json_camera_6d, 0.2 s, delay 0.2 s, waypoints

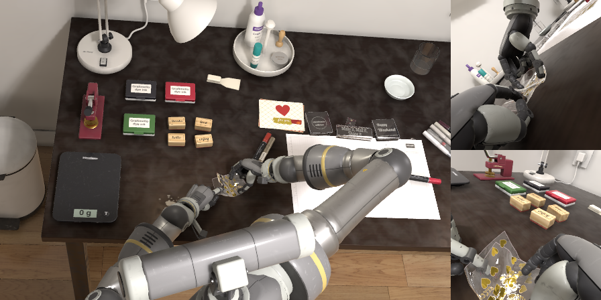R 31 95 1873, -51 66 55, -50 -75 44, 23, tips 13 15 105, 13 63 105, 5 37 62, -8 34 56, -18 33 50. L -49 150 1855, 10 26 96, -55 82 -17, 0, tips 27 -65 80, 24 -92 102, 5 -33 54, -8 -32 50, -18 -32 46. Camera 2360, 12 -56 -82
{"right": {"position": [0.031, 0.095, 1.873], "rotation": [-0.701, 0.054, -0.711, -0.499, -0.749, 0.435], "gripper": 0.023, "thumb": [0.013, 0.015, 0.105], "index": [0.013, 0.063, 0.105], "middle": [0.005, 0.037, 0.062], "ring": [-0.008, 0.034, 0.056], "little": [-0.018, 0.033, 0.050]}, "left": {"position": [-0.049, 0.150, 1.855], "rotation": [0.831, 0.509, -0.225, -0.547, 0.819, -0.170], "gripper": 0.000, "thumb": [0.027, -0.065, 0.080], "index": [0.024, -0.092, 0.102], "middle": [0.005, -0.033, 0.054], "ring": [-0.008, -0.032, 0.050], "little": [-0.018, -0.032, 0.046]}}

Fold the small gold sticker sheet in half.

{"right": {"position": [0.031, 0.097, 1.878], "rotation": [-0.705, 0.055, -0.708, -0.499, -0.747, 0.439], "gripper": 0.022, "thumb": [0.013, 0.015, 0.105], "index": [0.013, 0.063, 0.105], "middle": [0.005, 0.037, 0.061], "ring": [-0.008, 0.034, 0.056], "little": [-0.018, 0.033, 0.050]}, "left": {"position": [-0.050, 0.152, 1.856], "rotation": [0.834, 0.507, -0.219, -0.545, 0.819, -0.180], "gripper": 0.000, "thumb": [0.027, -0.065, 0.080], "index": [0.024, -0.088, 0.104], "middle": [0.004, -0.033, 0.054], "ring": [-0.008, -0.032, 0.049], "little": [-0.019, -0.031, 0.046]}}
